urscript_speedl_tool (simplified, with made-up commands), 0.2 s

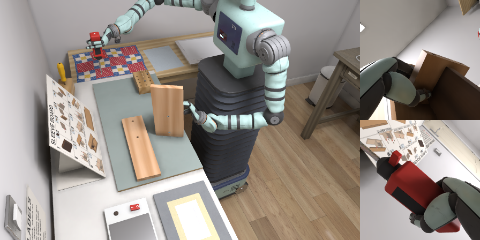R -388 680 1166, -97 12 -20, 20 -2 -98, 16, tips 11 28 101, 18 69 109, 2 43 101. L 18 854 926, -98 0 -22, 2 100 -6, 11, tips 14 -31 104, 18 -55 105, 3 -54 104. Base. Camera 1867, 3 70 71, 100 -5 0

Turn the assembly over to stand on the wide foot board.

right: speedl(in_tool([0.000, 0.000, 0.000, 0.00, 0.00, 0.00]), a=5)
right: rq_move(253)
right: set_thumb([0.000, 0.000, 0.000])
right: set_index([0.000, 0.000, 0.000])
right: set_middle([0.000, 0.000, 0.000])
left: speedl(in_tool([-0.002, -0.014, 0.004, 0.01, 0.00, -0.31]), a=5)
left: rq_move(254)
left: set_thumb([0.000, 0.000, 0.000])
left: set_index([0.000, 0.000, 0.000])
left: set_middle([0.000, 0.000, 0.000])
set_base([0.000, 0.000, 0.00])
